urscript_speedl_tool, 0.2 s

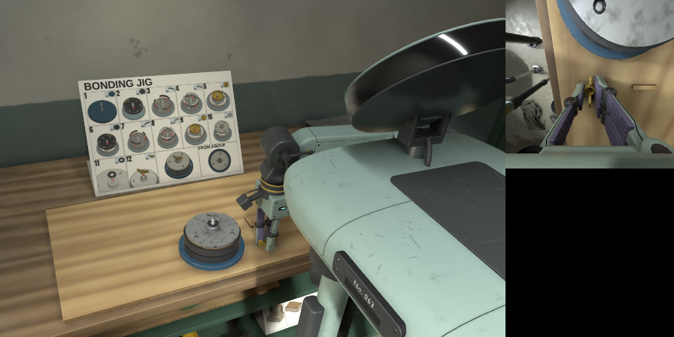R 92 695 826, 0 100 0, -44 0 90, 16. Base. Camera 726, 4 52 85, 100 -8 0

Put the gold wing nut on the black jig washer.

speedl(in_tool([0.000, 0.000, -0.051, 0.01, 0.00, -0.03]), a=5)
rq_move(237)
set_base([0.000, 0.000, 0.00])
